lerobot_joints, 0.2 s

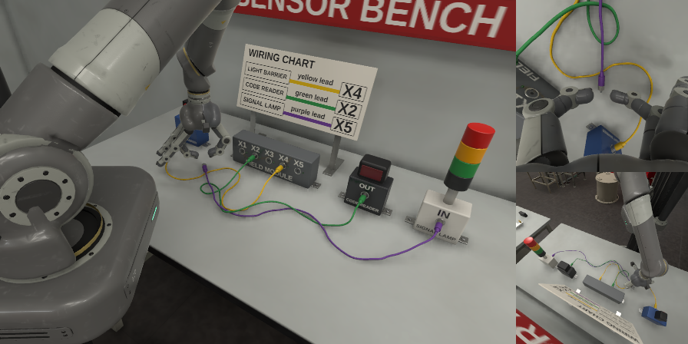R joints -40 50 46 104 -63 56 -96, 199 523 51, 0 0 -100, -98 -21 0, 26, tips 0 -26 158, 30 123 158, 0 23 160, -30 122 159. Torso joints 812. Base. Camera 310 -327 568, 5 83 -56, 100 -4 3
{"j1.pos": -40.1, "j2.pos": 50.5, "j3.pos": 46.3, "j4.pos": 104.1, "j5.pos": -63.5, "j6.pos": 55.9, "j7.pos": -95.6, "grip.pos": 17, "thumb_x.pos": 0.0, "thumb_y.pos": -25.6, "thumb_z.pos": 158.0, "index_x.pos": 30.3, "index_y.pos": 123.4, "index_z.pos": 158.3, "middle_x.pos": 0.0, "middle_y.pos": 23.3, "middle_z.pos": 160.0, "ring_x.pos": -30.3, "ring_y.pos": 122.4, "ring_z.pos": 159.1, "t1.pos": 812.0, "forward.pos": 0.0, "left.pos": 0.0, "turn_left.pos": 0.0}

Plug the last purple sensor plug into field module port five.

{"j1.pos": -41.8, "j2.pos": 52.7, "j3.pos": 44.6, "j4.pos": 103.1, "j5.pos": -65.1, "j6.pos": 53.9, "j7.pos": -93.9, "grip.pos": 17, "thumb_x.pos": 0.0, "thumb_y.pos": -25.3, "thumb_z.pos": 157.3, "index_x.pos": 30.3, "index_y.pos": 124.5, "index_z.pos": 157.5, "middle_x.pos": 0.0, "middle_y.pos": 23.6, "middle_z.pos": 160.0, "ring_x.pos": -30.3, "ring_y.pos": 125.2, "ring_z.pos": 156.3, "t1.pos": 812.0, "forward.pos": 0.1, "left.pos": 0.0, "turn_left.pos": 0.0}
